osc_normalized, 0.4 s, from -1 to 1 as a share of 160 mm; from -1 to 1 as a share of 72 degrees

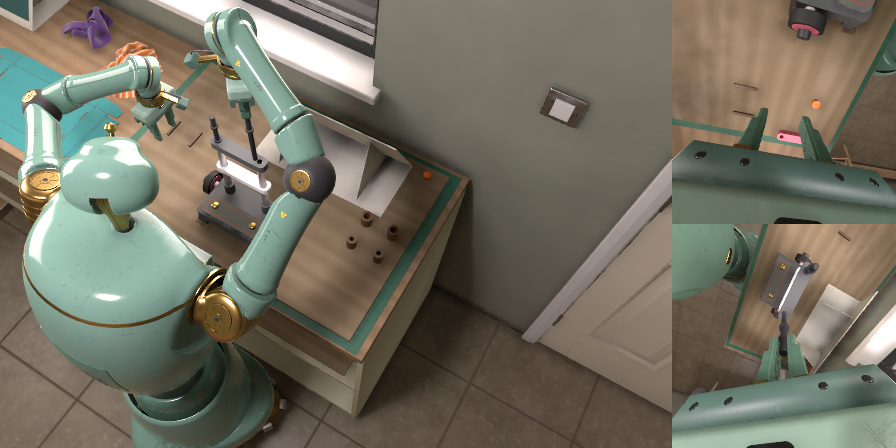R 427 -52 1272, 0 1 -100, 77 64 1, 11. L 439 260 982, 0 0 -100, -100 0 0, 44. Base. Camera -167 -631 2248, 41 25 -88, 52 -85 0

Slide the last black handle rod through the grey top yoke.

[0.052, -0.031, -0.068, 0.002, 0.016, 0.007, 1.00, 0.002, 0.002, -0.002, 0.000, 0.000, 0.000, 0.19, 0.000, 0.000, 0.000]
